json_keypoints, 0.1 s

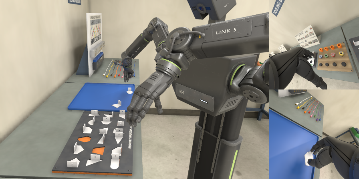R -9 -717 106, 14 2 -99, -76 -63 -12, 20, tips 12 22 105, 20 56 106, 5 55 106, -8 34 55, -18 32 50. L 459 116 324, 0 0 -100, -100 0 0, 81, tips 13 10 103, 18 -89 104, 3 -90 105, -11 -90 102, -24 -88 86. Base. Camera 756 485 571, -54 -77 -35, -82 56 4
{"right": {"points": [-26.1, -719.1, 225.2, 6.0, -704.0, 108.7, -24.9, -729.6, 103.9], "thumb": [12.2, 22.5, 104.6], "index": [19.8, 55.6, 105.6], "middle": [5.5, 55.4, 105.9], "ring": [-8.1, 34.1, 55.1], "little": [-17.9, 32.4, 49.8]}, "left": {"points": [459.0, 116.3, 444.3, 408.4, 116.1, 324.4, 509.0, 116.4, 324.2], "thumb": [12.6, 10.3, 103.3], "index": [17.7, -89.0, 104.3], "middle": [3.3, -89.5, 105.2], "ring": [-10.5, -90.1, 102.1], "little": [-23.7, -87.9, 85.7]}, "base": [0.0, 0.0, 0.000]}

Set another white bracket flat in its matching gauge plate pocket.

{"right": {"points": [-55.1, -735.0, 244.3, -42.0, -718.1, 124.5, -66.0, -750.6, 124.1], "thumb": [11.9, 22.6, 104.6], "index": [19.8, 55.1, 105.5], "little": [-17.7, 32.6, 49.2]}, "left": {"points": [459.0, 116.2, 444.3, 408.5, 116.0, 324.4, 509.1, 116.3, 324.3]}, "base": [0.0, 0.1, 0.000]}
